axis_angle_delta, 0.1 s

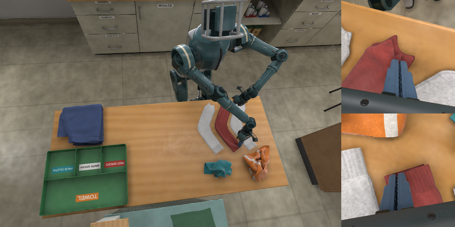R 656 -23 24, 43 -30 -85, 1 -94 33, 2. L 362 103 22, -16 -39 -91, 34 84 -42, 2. Base. Camera 634 -704 1323, -30 25 -92, 48 87 8

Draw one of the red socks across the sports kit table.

right position: -0.1 0.0 -0.1; rotation: -0.93 -0.37 0.02 0.3; gripper: 0.0
left position: 0.0 0.4 0.0; gripper: 0.0
base: 0.0 0.0 0.0
